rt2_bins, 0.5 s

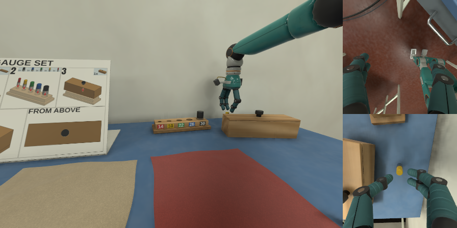R 403 -685 935, 1 0 -100, 82 -57 1, 30, tips 0 -24 144, 12 24 145, -12 24 146. L 301 364 917, 0 0 -100, 0 -100 0, 126, tips 0 75 145, 12 -74 147, -12 -74 147. Base. Head -46 14. Camera 172 -67 1062, 67 -70 -25, -72 -70 0

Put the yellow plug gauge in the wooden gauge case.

0 127 127 113 128 128 126 182 128 119 130 128 134 130 128 134 130 128 128 128 128 128 128 0 128 128 128 128 128 128 128 128 128 128 128 128 128 128
